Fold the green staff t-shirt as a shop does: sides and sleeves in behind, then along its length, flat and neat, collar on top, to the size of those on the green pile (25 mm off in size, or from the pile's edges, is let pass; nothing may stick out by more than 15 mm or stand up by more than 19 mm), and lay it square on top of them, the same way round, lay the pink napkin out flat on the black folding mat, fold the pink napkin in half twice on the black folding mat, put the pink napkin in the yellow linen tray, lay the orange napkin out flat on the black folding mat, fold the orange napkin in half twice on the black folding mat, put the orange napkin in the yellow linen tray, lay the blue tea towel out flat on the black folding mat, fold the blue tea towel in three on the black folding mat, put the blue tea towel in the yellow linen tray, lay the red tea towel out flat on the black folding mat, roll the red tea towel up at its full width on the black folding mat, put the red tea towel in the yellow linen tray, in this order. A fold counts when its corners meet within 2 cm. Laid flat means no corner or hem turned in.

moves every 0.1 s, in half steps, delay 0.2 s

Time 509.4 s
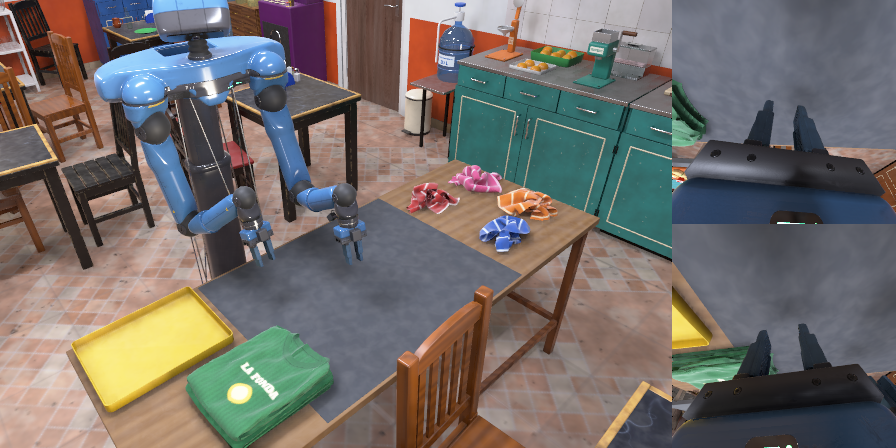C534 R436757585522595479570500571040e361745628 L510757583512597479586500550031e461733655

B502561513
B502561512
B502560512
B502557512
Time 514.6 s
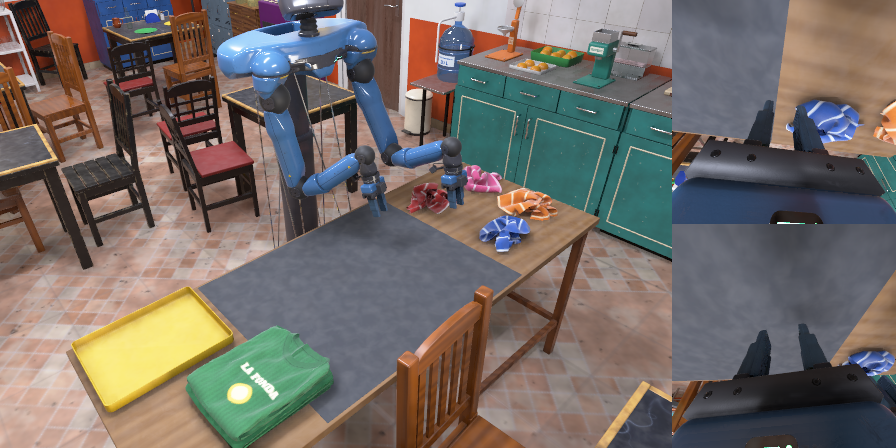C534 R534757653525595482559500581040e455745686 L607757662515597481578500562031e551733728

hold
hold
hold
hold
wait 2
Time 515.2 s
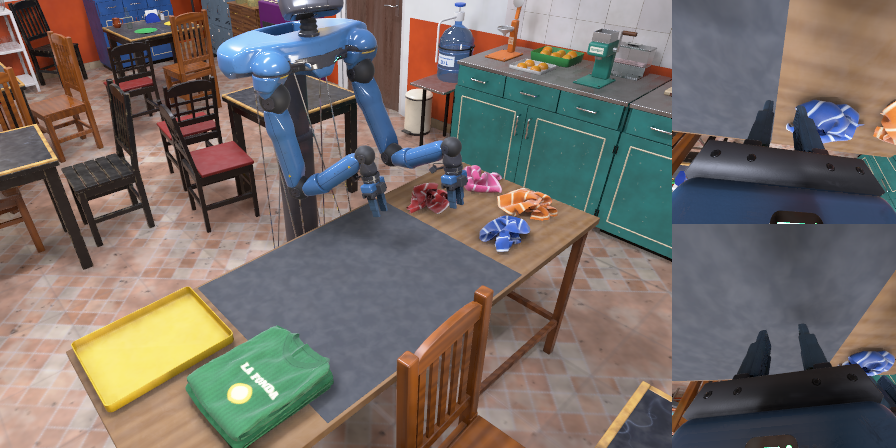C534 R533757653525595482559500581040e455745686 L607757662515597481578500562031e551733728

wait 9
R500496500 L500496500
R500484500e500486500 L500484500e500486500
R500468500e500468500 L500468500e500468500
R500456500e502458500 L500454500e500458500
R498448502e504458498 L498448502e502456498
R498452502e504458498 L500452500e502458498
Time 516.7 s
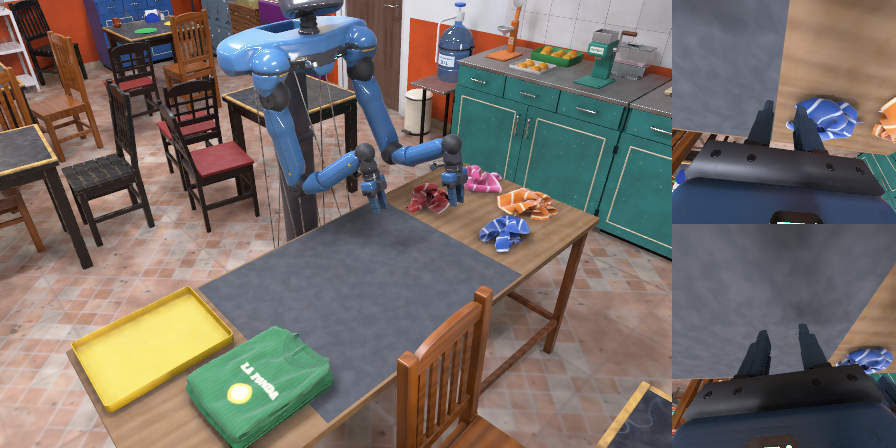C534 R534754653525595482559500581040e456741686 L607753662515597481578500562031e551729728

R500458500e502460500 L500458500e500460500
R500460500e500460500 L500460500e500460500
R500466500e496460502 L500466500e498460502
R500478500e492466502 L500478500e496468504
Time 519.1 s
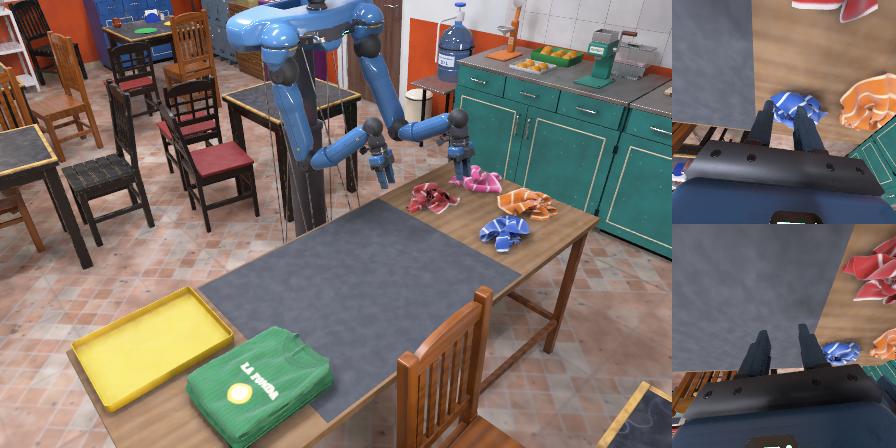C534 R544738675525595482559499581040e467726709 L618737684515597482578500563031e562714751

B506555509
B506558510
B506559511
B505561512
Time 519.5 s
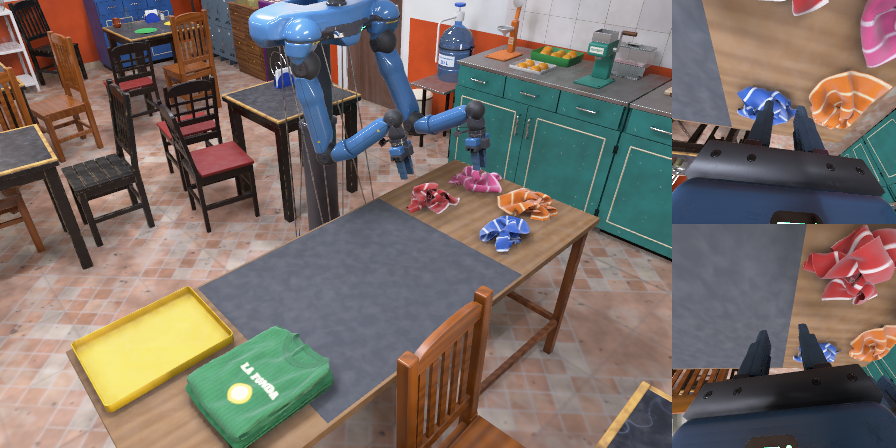C534 R565738692526595483556500583040e486726722 L638737703515597482576500565031e580714767

B505562512
B506560511
B506556510
B505552509
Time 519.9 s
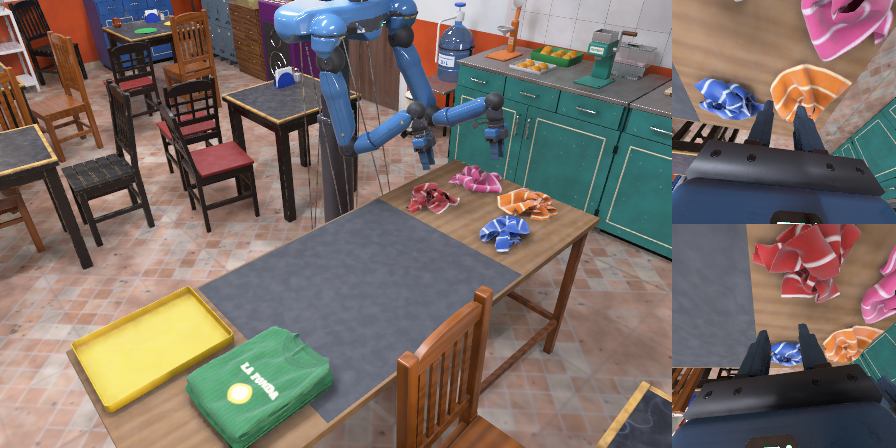C534 R590738712526595483553500585040e509726739 L662738725516597482574501568031e601714787

B505547508
B504541508
B503534507
B503526505
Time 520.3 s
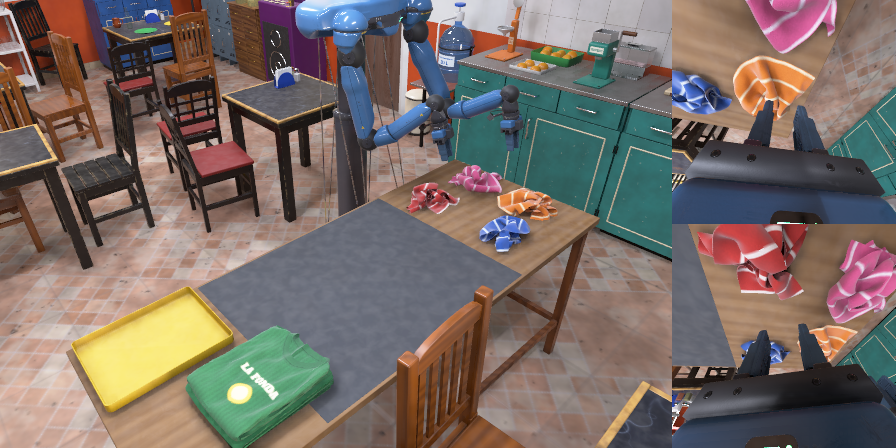C534 R610738729526595484551500586040e529726754 L682738745516597482572501570031e619714805

B502517503
B501508501
hold
hold
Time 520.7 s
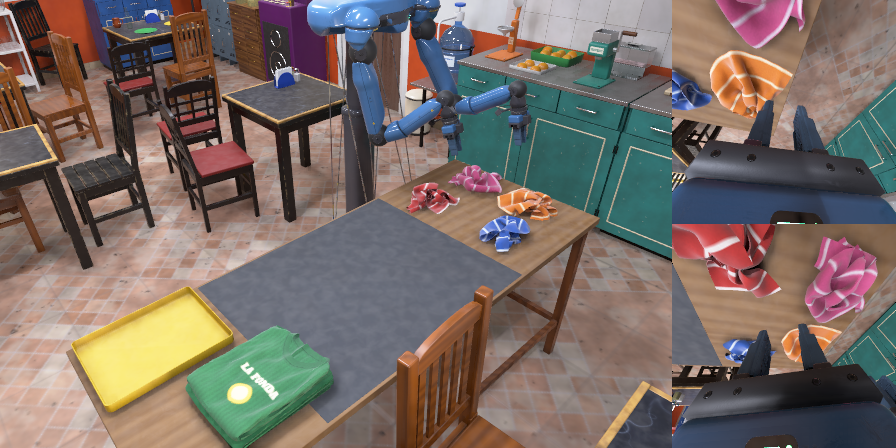C534 R621738739526595484550501587040e539726762 L693738756516597482571501571031e629714814

hold
hold
hold
hold
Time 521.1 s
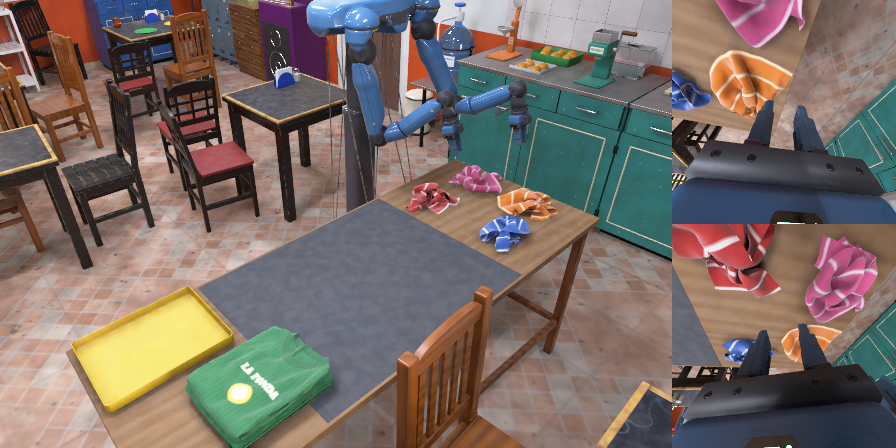C534 R620738738527595485550500587040e539726762 L692737755517597483571500571031e629714814

hold
hold
L498500500
R498500496500504500500 L496510504502496502500
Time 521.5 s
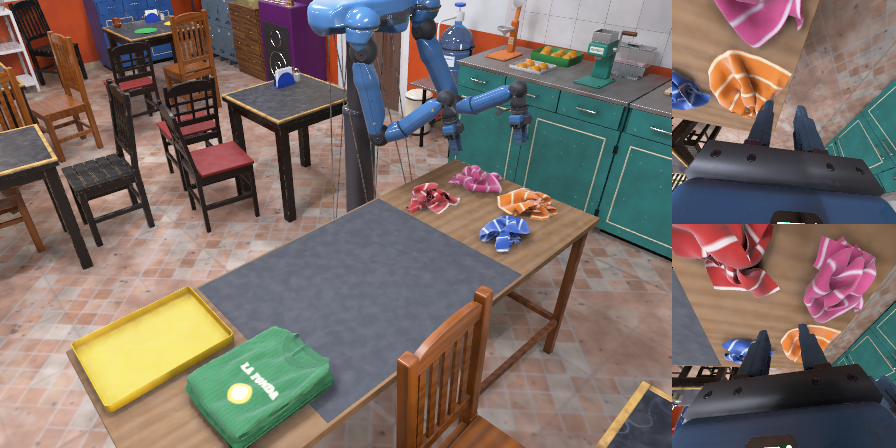C534 R621738739527595485550500587040e539726762 L693738756517597483571501571031e629714814

R496500494502506502500 L494524512504494504500
R494502490502508504500 L488542518504494504500
R490504484502508502500 L482558522504492504506
R488504480502508502500 L476572528504492504500
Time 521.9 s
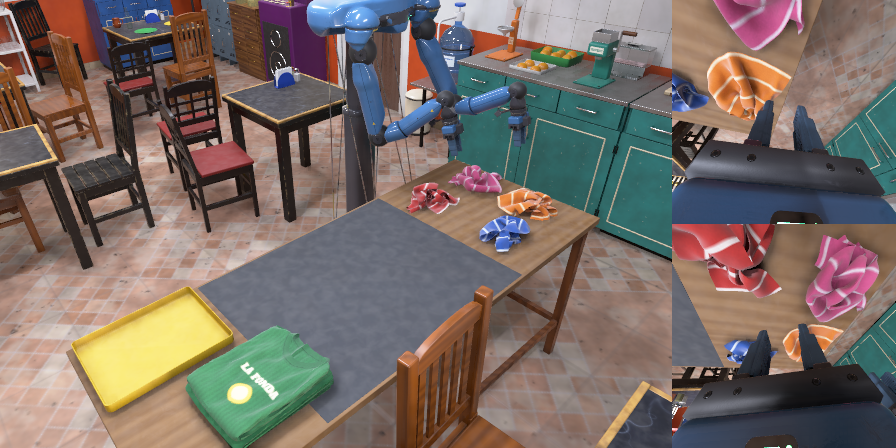C534 R620738737526595485552500586040e539725762 L692740756516598485569500572031e628714815

R484504476502508502500 L473582532504492504500
R484504476502508502500 L475586532504492504500
R486504478500508502500 L477584532504492504500
R488504482500506504500 L480576528504492504500
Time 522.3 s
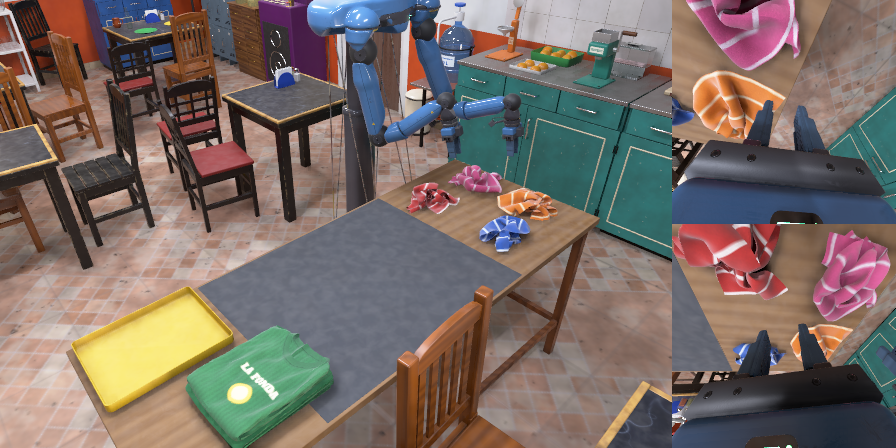C534 R617739733523596485557499582040e539726761 L687756762513598489564500577037e622719821

R490502484502506504500 L484564524504494504500
R492502488502508502500 L488546516504494504500
R494502492502508502500 L490530510502492504500
L494514504
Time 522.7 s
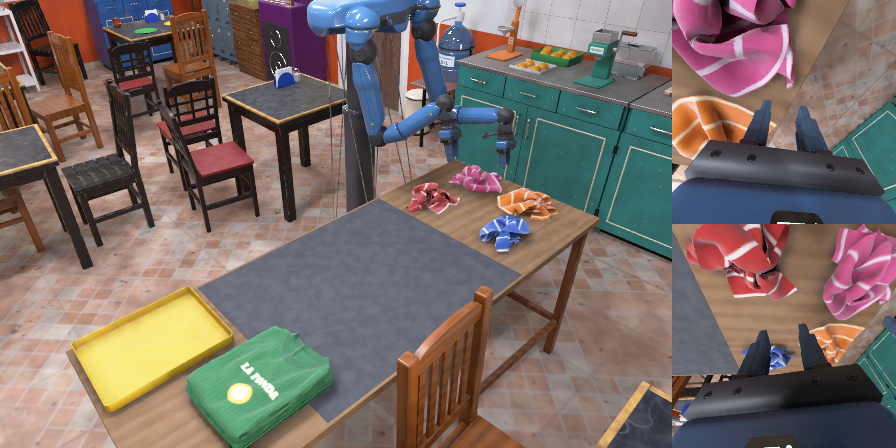C534 R615740729520597485561500579040e539725760 L683773768510599492560500580037e617722826

R498500498
hold
hold
hold
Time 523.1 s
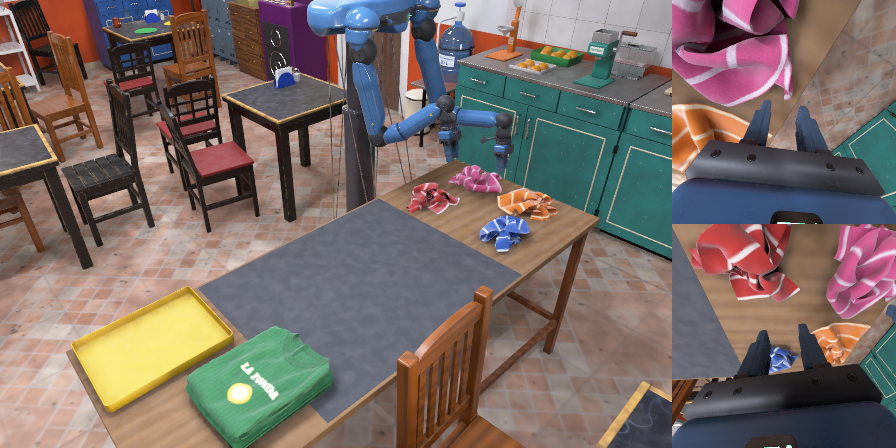C534 R614741728519597485564500577040e539725760 L681777770509599494557500582037e616722826

hold
R502498502 L500498500
L502498502
hold
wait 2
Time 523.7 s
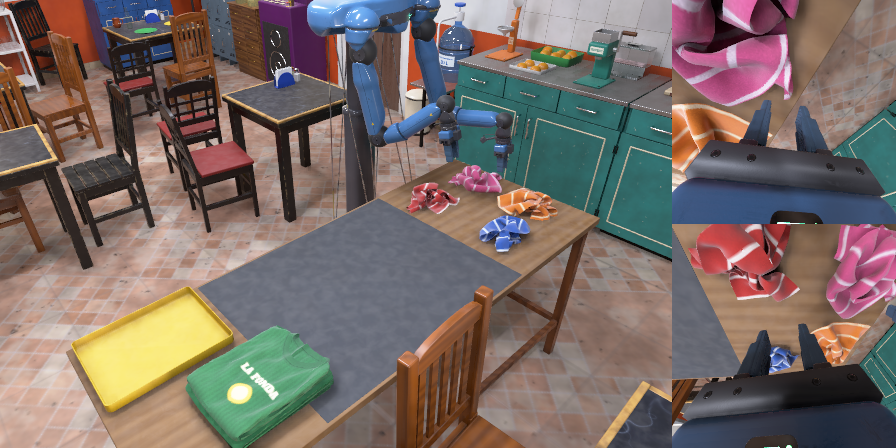C534 R614740728519597485564500577040e539725760 L682777770509599494557500582037e616722826

L498508500
L498516502
L500528504
L502538504
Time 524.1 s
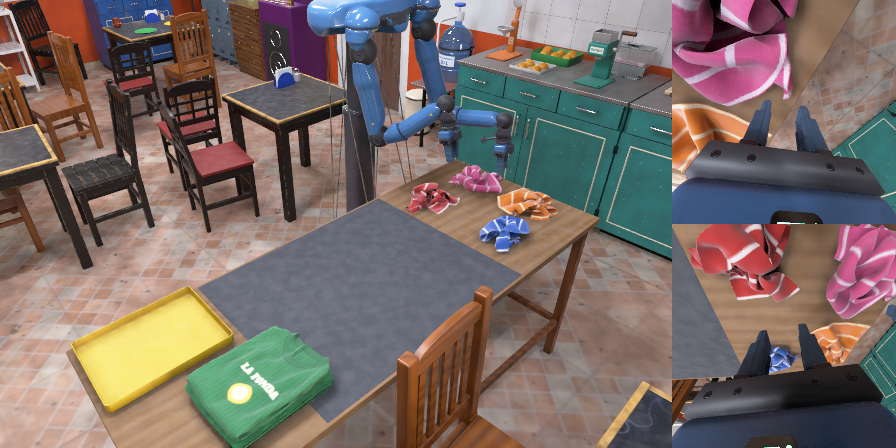C534 R614740728519597485564500577040e539725760 L682777770509599494557500582037e616722826

L500542502
L498540502502500500503
L498532502
L498522500500500500500
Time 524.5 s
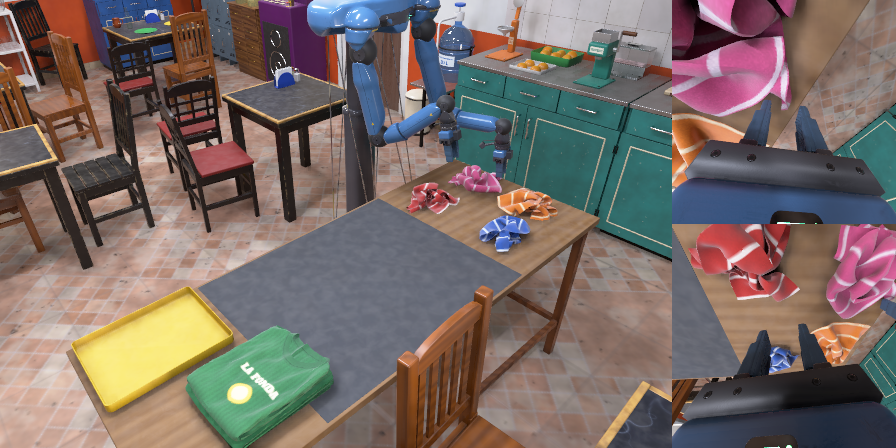C534 R614740728519597485564500577040e539725760 L682785770509599494557500582037e616722827

L500510500498500500497
hold
L500500502500500500500
L500500500500500500493
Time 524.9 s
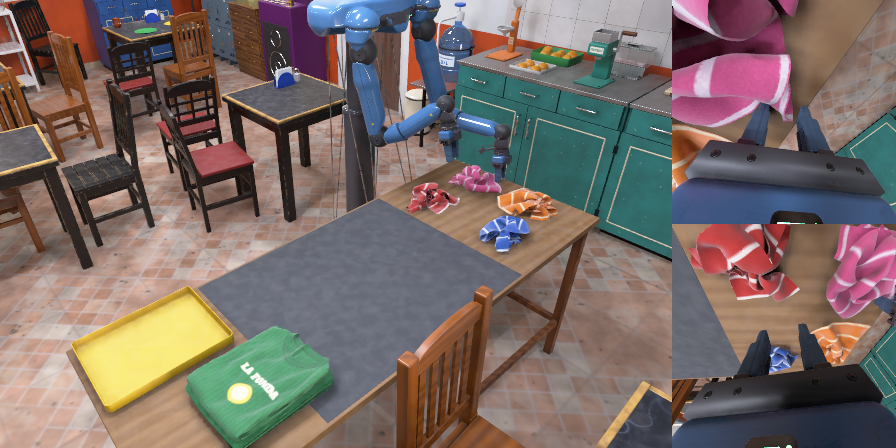C534 R614740728519597485564500577040e539725760 L682790770509599494557500582040e617722826

L500498500
L500498500500500500493
hold
L498500500500500500490
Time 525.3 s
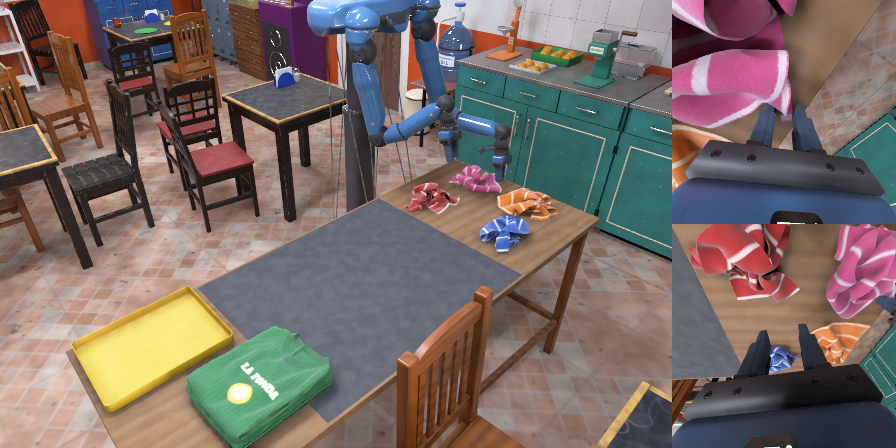C534 R614740728519597485564500577040e539725760 L682790771509599494557500582027e617722826

L498500500500500500490
L500500500500500500503
hold
L500500500500500500497
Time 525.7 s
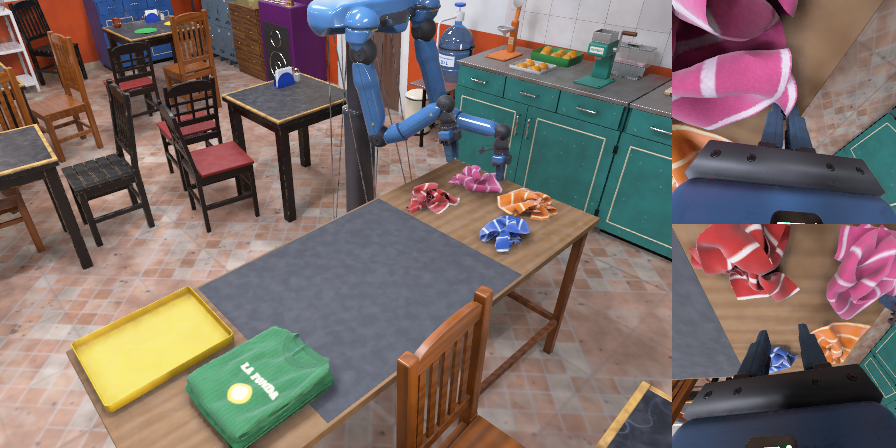C534 R614740728519597485564500577040e539725760 L681790771509599494557500582011e617722826

hold
hold
hold
hold
hold
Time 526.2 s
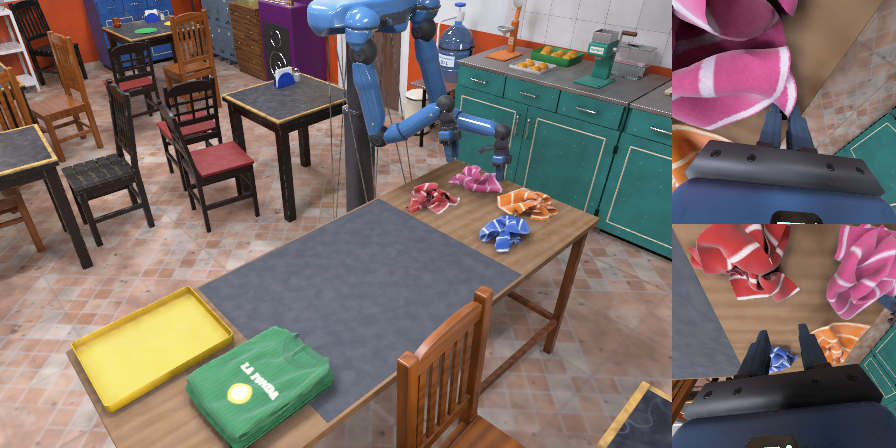C534 R614740728519597485564500577040e539725760 L681790771509599494557500582013e617722826

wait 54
L498492500
L496482500500500498500
L492470498
L488458498498500498500
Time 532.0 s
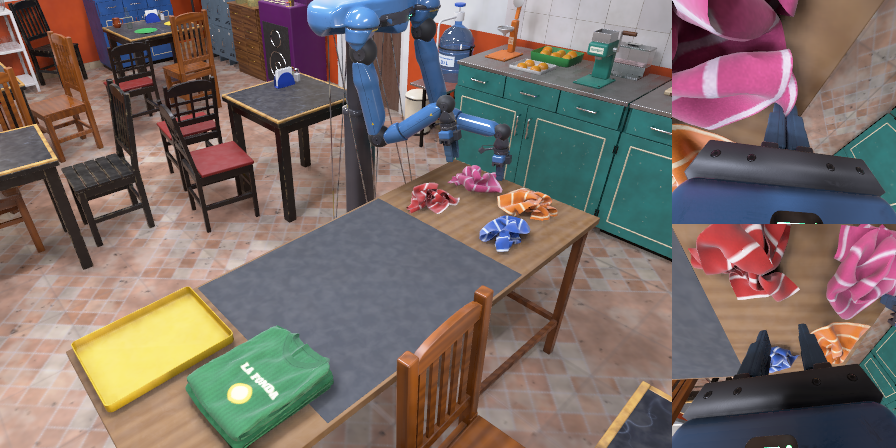C534 R614740728519597485564500577040e539725760 L681790771509599494557500582006e616722827

L484448498
L484444498498500498500
L484442498
L482444498500500498500
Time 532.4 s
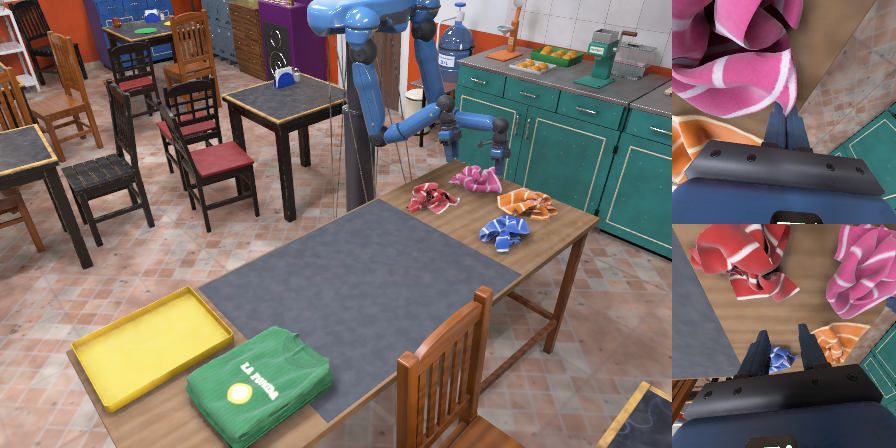C534 R614740728519597485564500577040e539725760 L679781770510599493557500582006e614723828

L482442496496498496500
L482442496494498492500
L482440494494498490500
L482438492494498490500
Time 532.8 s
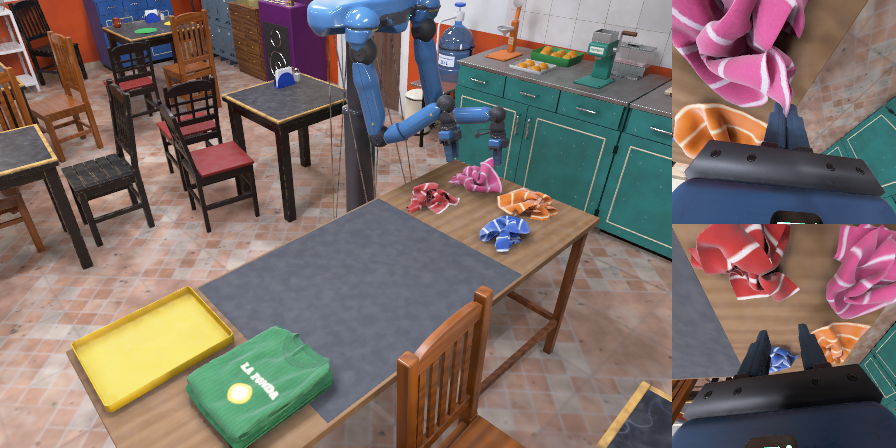C534 R614740728519597485564500577040e539725760 L675768769513599491557500582006e611724830

L484434492494498490500
L482432492492498490500
L482432490492496490500
L482432490494496490500
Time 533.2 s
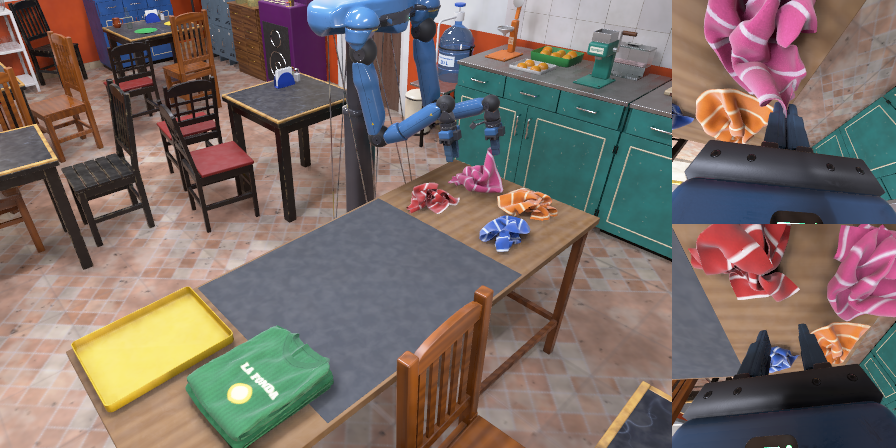C534 R614740728519597485564500577040e539725760 L671754768521597487555499583006e608725831

L484434490494498490500
L488438490494498490500
L492436490492498488500
L492430488490498486500
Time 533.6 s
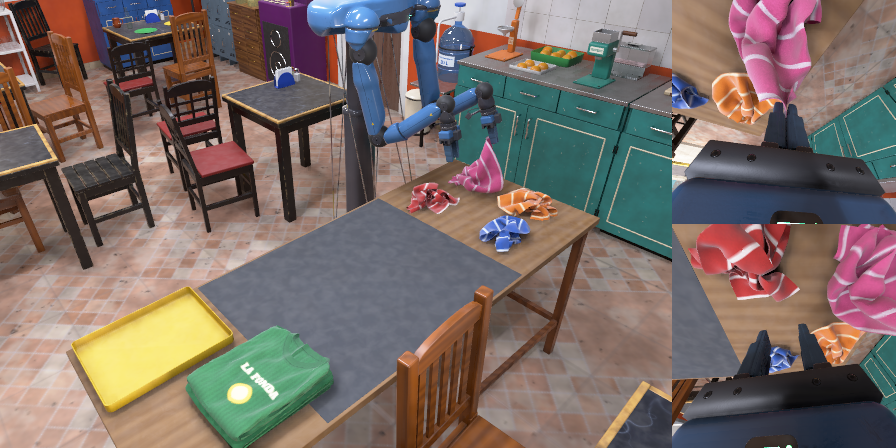C534 R614740728519597485564500577040e539725760 L667739766529594482553500584006e607725830

L492424486490498484500
L490422486492498484500
L490424488492498484500
L492428490490498484500
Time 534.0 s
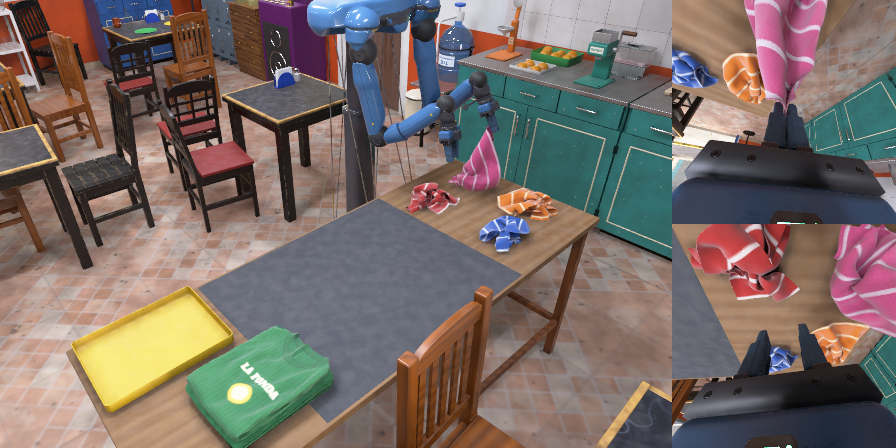C534 R614740728519597485564500577040e539725760 L665723763539589476552500585006e608724827

L492436490490498486500
L494444492490498486500
L498458494492498484500
L500470494492498486500
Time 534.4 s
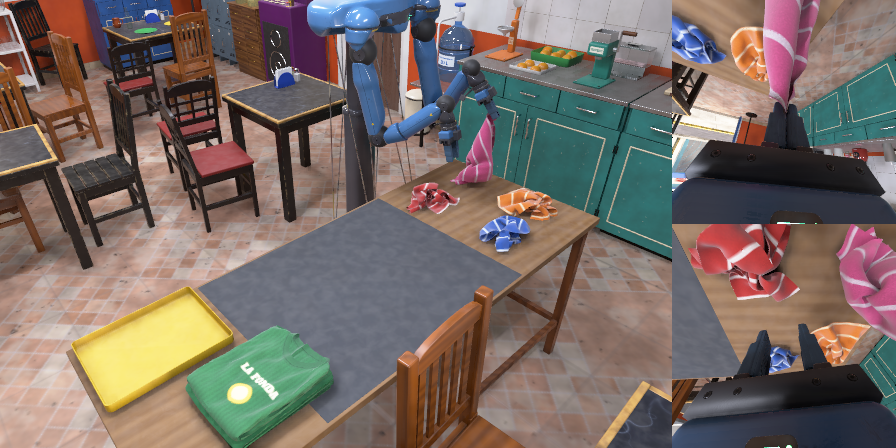C534 R614740728519597485564500577040e539725760 L663708761550582471551500586006e609722821

L500484496494500492500
hold
hold
hold
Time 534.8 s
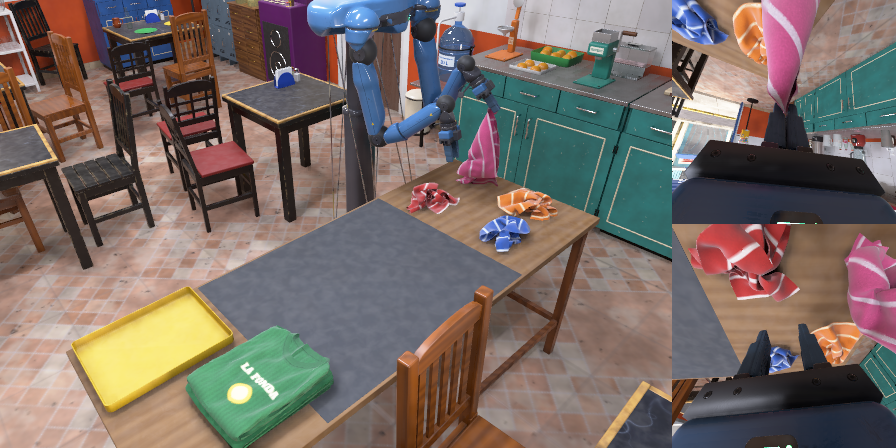C534 R614740728519597485564500577040e539725760 L663701760558575467550500587006e608722820

hold
hold
L498500500
hold
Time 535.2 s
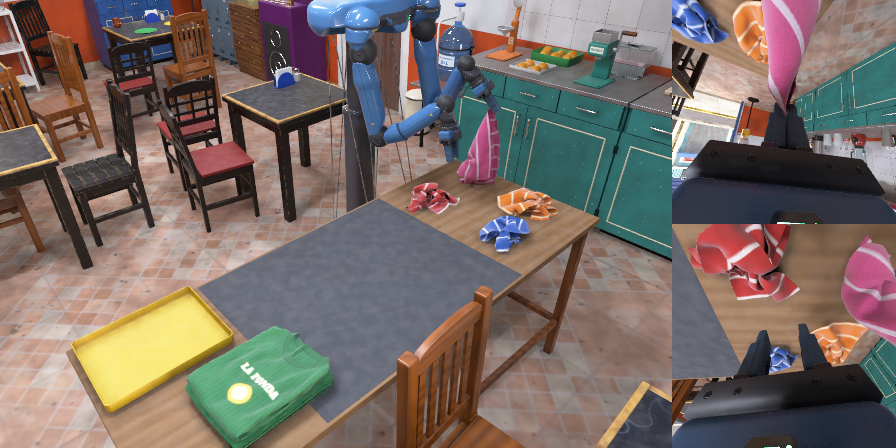C534 R614740728519597485564500577040e539725760 L663701760558575467550500587006e608722820

hold
hold
hold
hold
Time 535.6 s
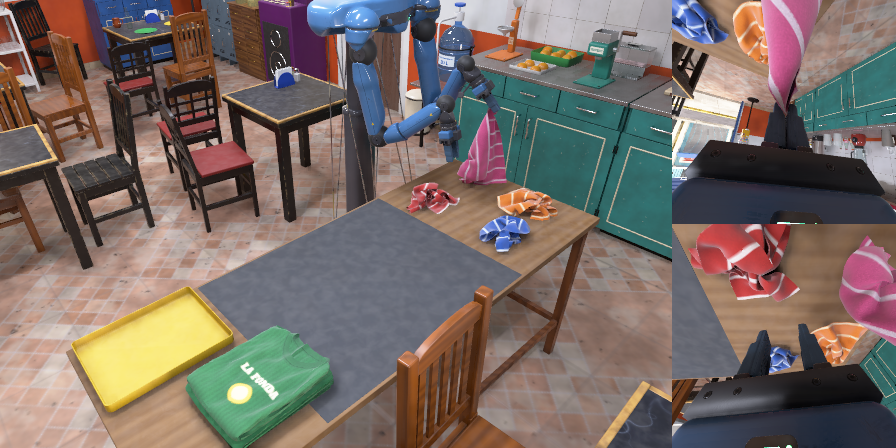C534 R614740728519597485564500577040e539725760 L663701760558575467550500587006e608722820

hold
hold
hold
hold
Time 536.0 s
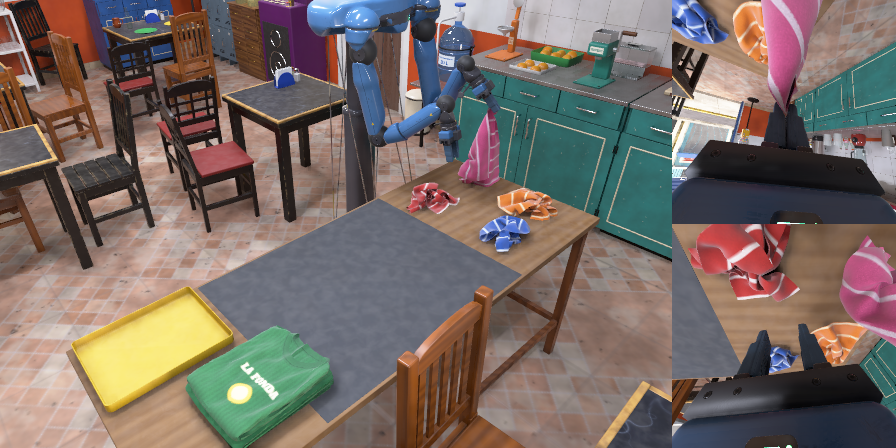C534 R614740728519597485564500577040e539725760 L663701759558575467550500587006e608722820

hold
hold
hold
hold
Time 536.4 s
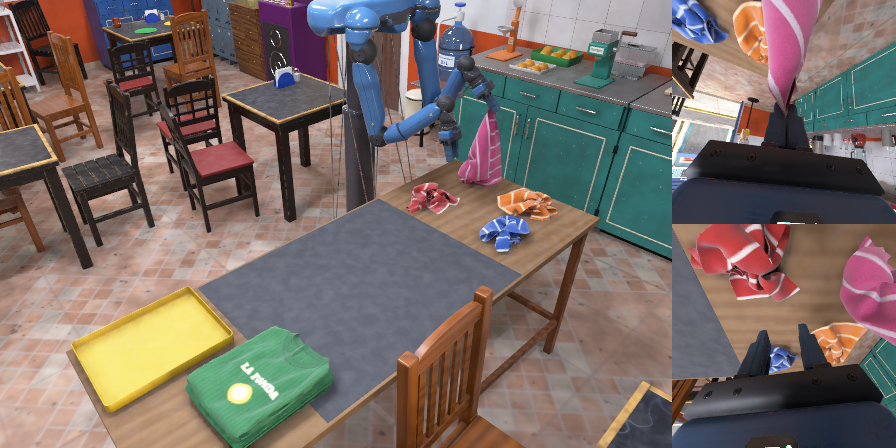C534 R614740728519597485564500577040e539725760 L663701760558575467550500587006e608722820

hold
hold
hold
hold
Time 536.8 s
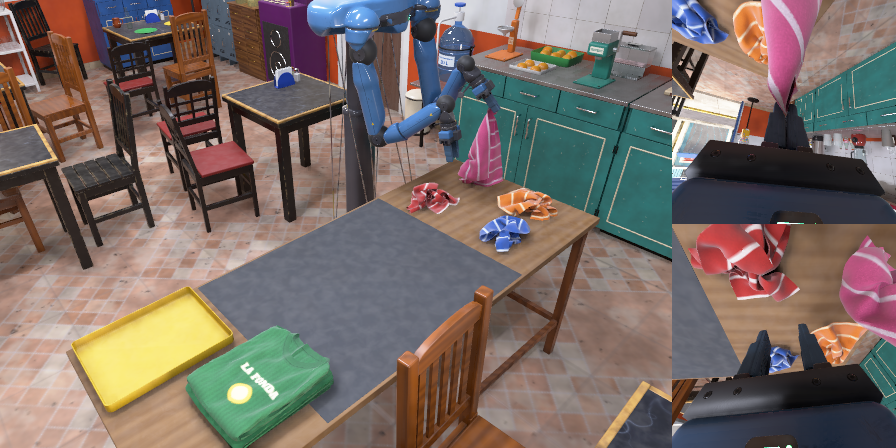C534 R614740728519597485564500577040e539725760 L663701759558575467550500587006e608722820

hold
hold
hold
R500496500 L500498500
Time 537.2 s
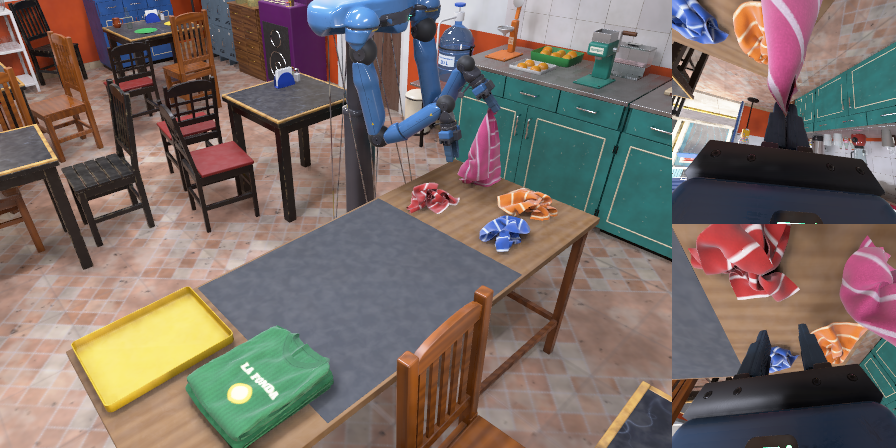C534 R614740728519597485564500577040e539725760 L663701759558575467550500587006e608722820

R500486500e500488500 L500488500e498488502
R500472500e498470500 L500472502e498472502
R500458500e500460500 L500456502e500460498
R498448500e504458498 L498448502e504456492
R500450500e504458500 L498450500e502456494
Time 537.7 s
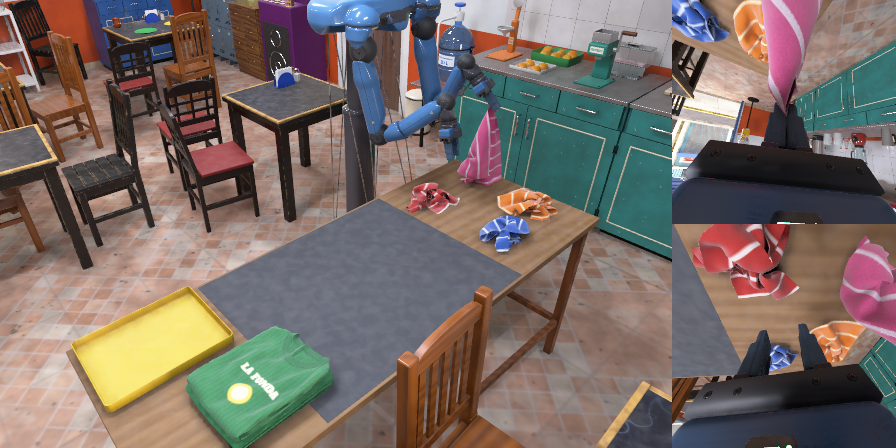C534 R614737728519597485564500577040e539722760 L663698759558575467550500587006e608719820

R500456500e500458500 L500456498e500458498
R500458500e498458500 L500458500e500458500
R500458500e498458500 L500458500e500458500
R500462502e498460502 L500462500e498460504
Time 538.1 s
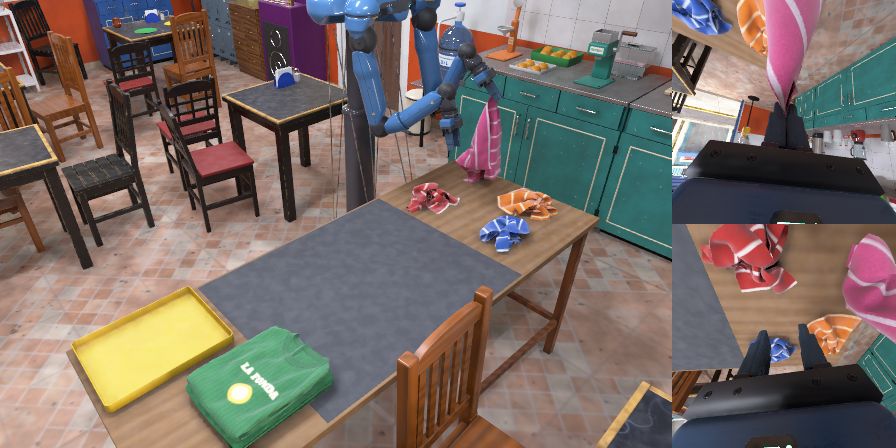C534 R614726728519597485564500577040e540713759 L663687760558575467550500587006e608709819

R500472502e492462504 L500472500e494464512
R498488500
hold
hold
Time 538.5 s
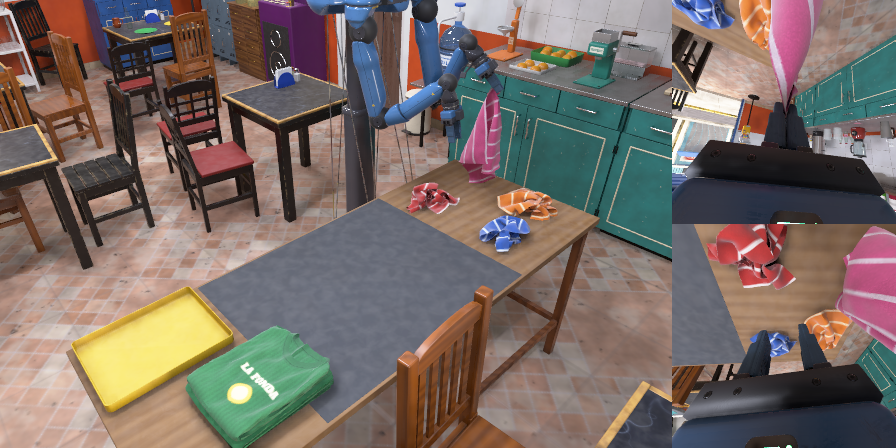C534 R614718728519597485564500577040e539704760 L663679759558575467550500587006e608700820

L500496500
hold
hold
hold
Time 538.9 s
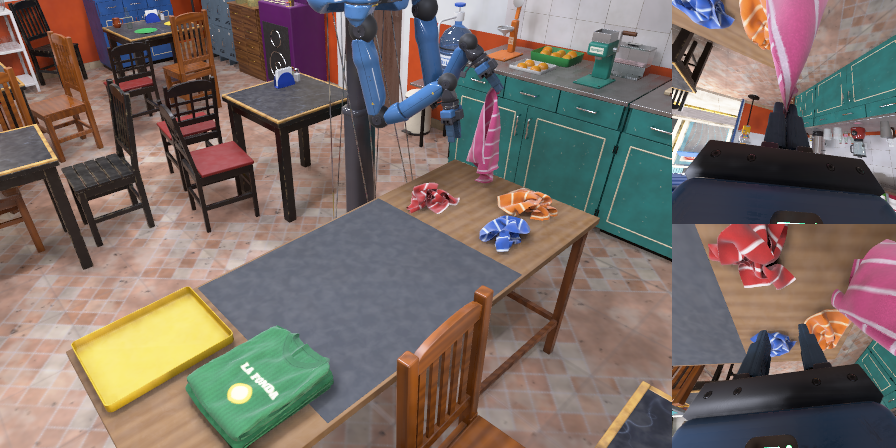C534 R614718728519597485564500577040e539703760 L663679760558575467550500587006e607700820

hold
hold
hold
hold
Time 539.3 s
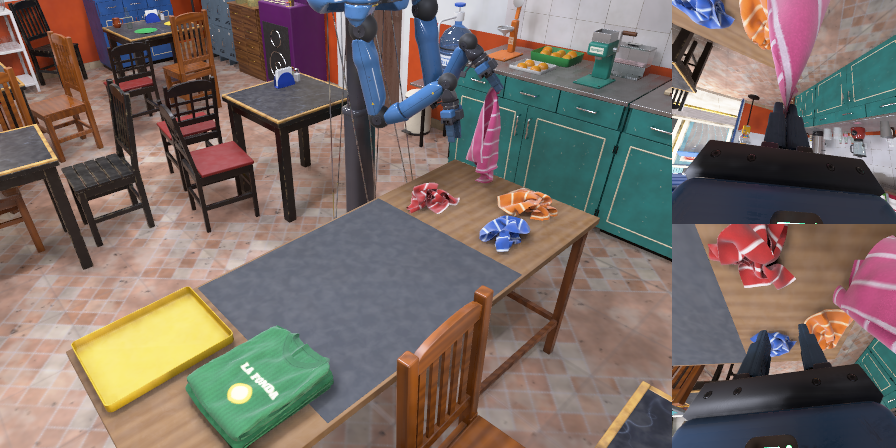C534 R614718728519597485564500577040e539703760 L663679760558575467550500587006e607700820

hold
hold
hold
hold
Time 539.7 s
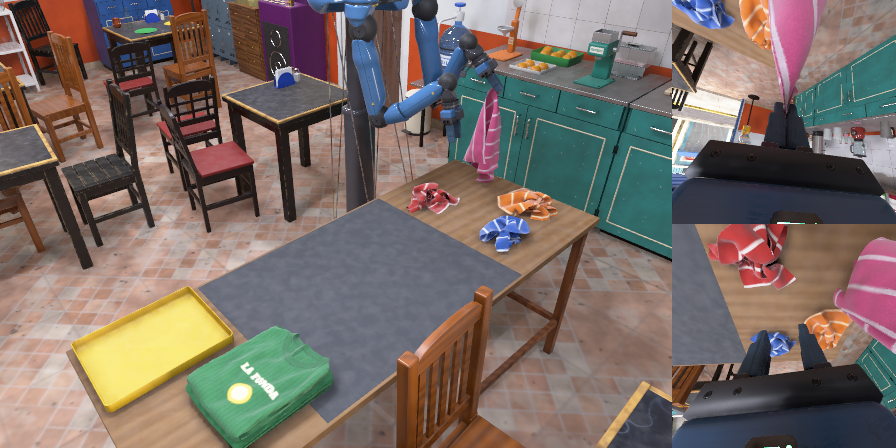C534 R614718728519597485564500577040e539703760 L663679760558575467550500587006e607700820

hold
hold
hold
hold
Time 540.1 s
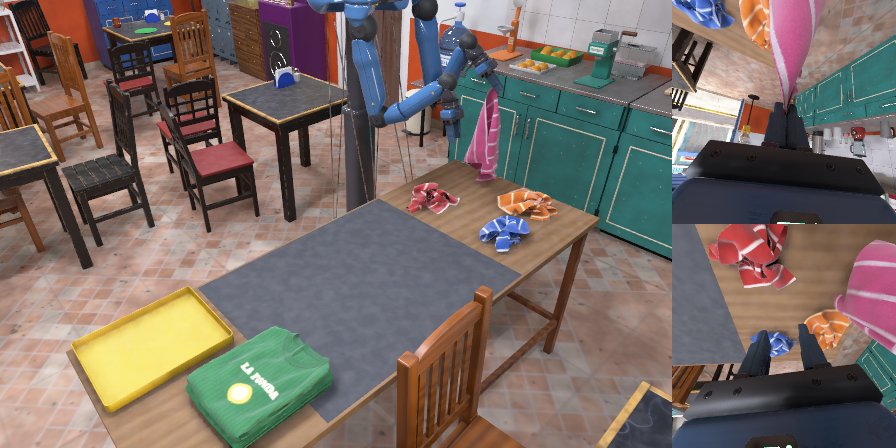C534 R614718728519597485564500577040e539703760 L663679760558575467550500587006e607700820

hold
hold
hold
hold
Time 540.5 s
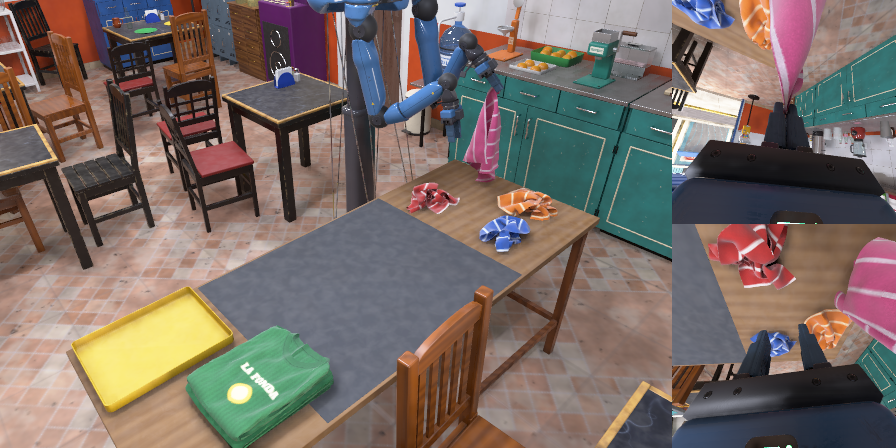C534 R614718728519597485564500577040e539703760 L663679760558575467550500587006e607700820

hold
hold
hold
hold
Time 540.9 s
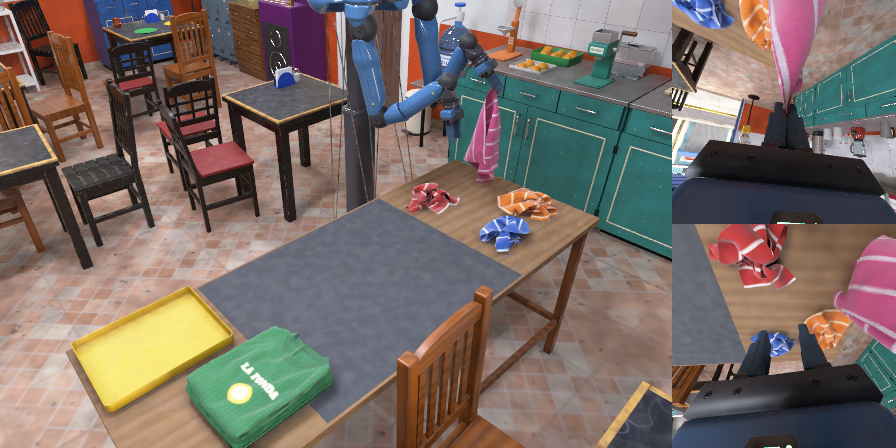C534 R614718728519597485564500577040e539703760 L663679760558575467550500587006e607700820

hold
hold
hold
hold
hold
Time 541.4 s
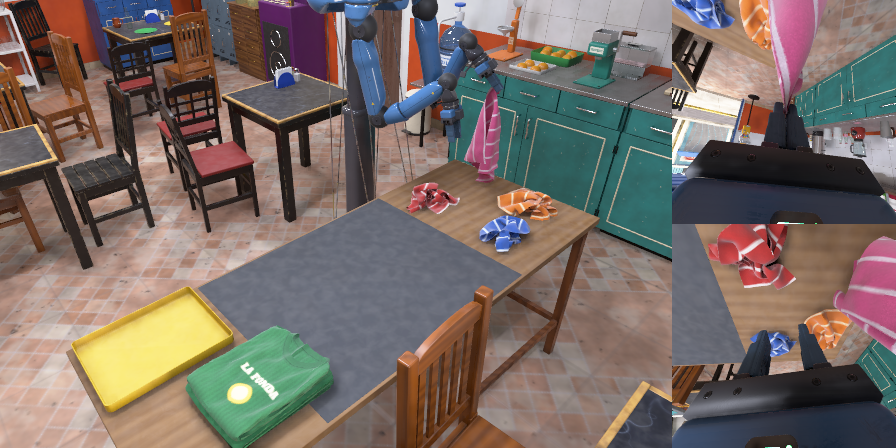C534 R614718728519597485564500577040e539703760 L663679760558575467550500587006e607700820

hold
hold
hold
hold
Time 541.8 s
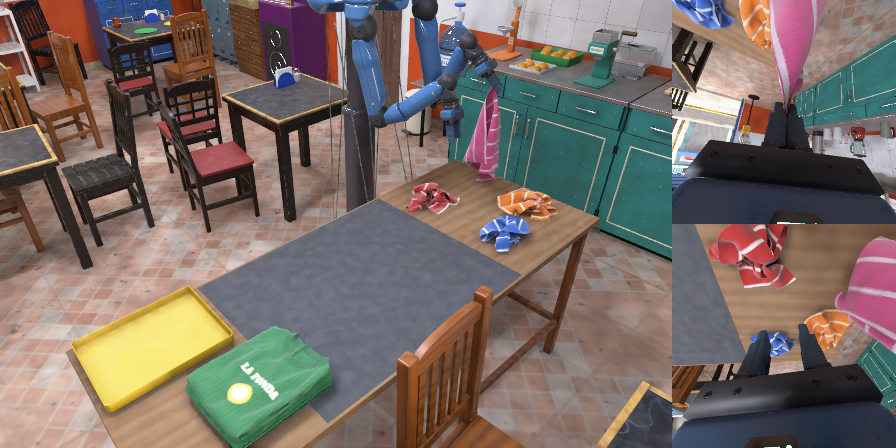C534 R614718728519597485564500577040e539703760 L663679760558575467550500587006e607700820

hold
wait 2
R494502494500502500500 L502490496498502494500
R484504484500504500494 L502478492496504490500
R472504474 L502464484494506490500
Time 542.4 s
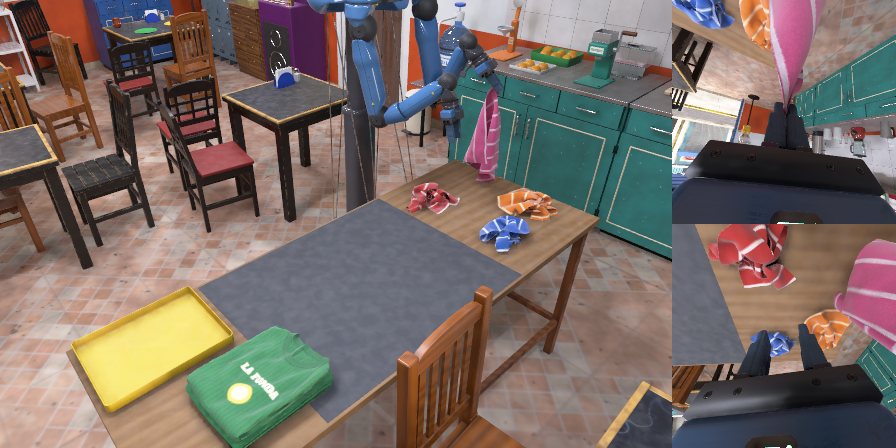C534 R614718728519597485564500577040e539703760 L663678759558574466550500587006e607700820

R465506465500502500500 L506452476494506490500
R463510461500502500504 L510442472494506490500
R465510463498502500500 L512440472494506492500
R470508472498504500500 L514444470494506492500
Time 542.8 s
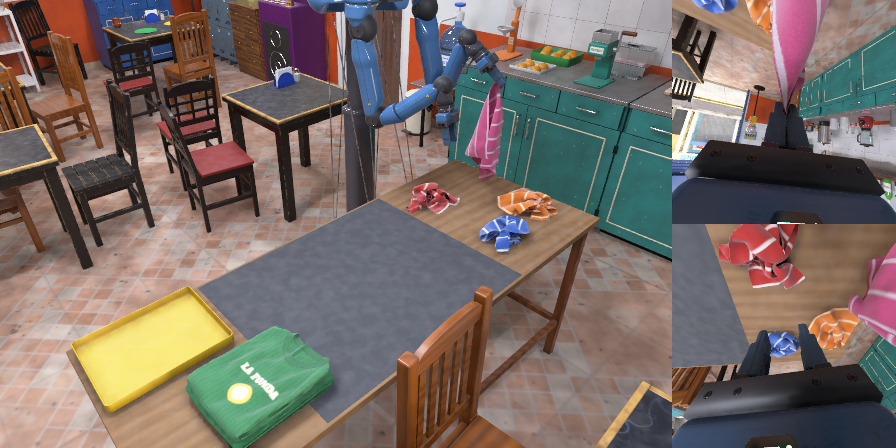C534 R608719721519597485566499575035e536704760 L664670756562568461554500584006e609699817

R478506482 L514450470494506490500
R488502492 L515458468494506492500
L517464466496506496500
L521466460498506498500
